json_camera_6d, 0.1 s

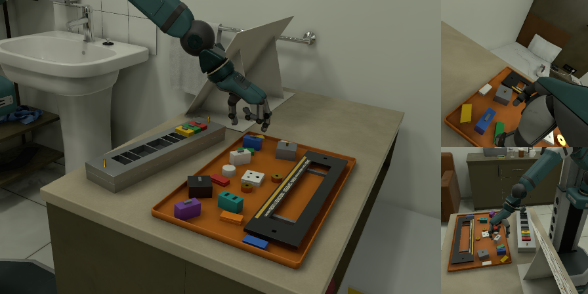R 69 -56 1047, 5 78 63, 91 23 -35, 39, tips 15 10 124, 15 84 125, 6 44 74. Base. Camera 475, 6 -90 -43
{"arm": {"position": [0.069, -0.056, 1.047], "rotation": [0.421, -0.585, 0.693, 0.906, 0.233, -0.353], "gripper": 0.039, "thumb": [0.015, 0.010, 0.124], "index": [0.015, 0.084, 0.125], "middle": [0.006, 0.044, 0.074]}, "base": [0.000, 0.000, 0.000]}

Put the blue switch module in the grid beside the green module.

{"arm": {"position": [0.079, -0.056, 1.064], "rotation": [0.419, -0.600, 0.682, 0.906, 0.229, -0.356], "gripper": 0.039, "thumb": [0.015, 0.009, 0.124], "index": [0.015, 0.084, 0.125], "middle": [0.006, 0.043, 0.074]}, "base": [0.000, 0.000, 0.000]}
